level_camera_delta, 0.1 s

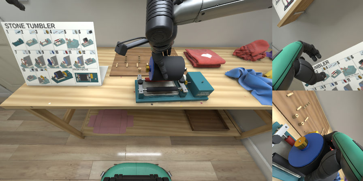R 109 223 319, 42 91 2, -2 -1 100, 96, tips 16 -12 123, 21 104 125, 4 98 126, -13 96 122, -28 97 106. L -335 23 374, -9 87 48, 15 49 -86, 38, tips 15 -20 125, 24 -73 125, 6 -73 125, -10 -40 66, -21 -39 59. Base. Head 0 34. Camera 375, 0 76 65, 100 0 0

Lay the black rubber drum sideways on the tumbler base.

R501511500500499499487t497542501i499471505m500482499r500492500 L500500499500500500499t500500500i500500500m500500500r500500500l500500500 B500500500
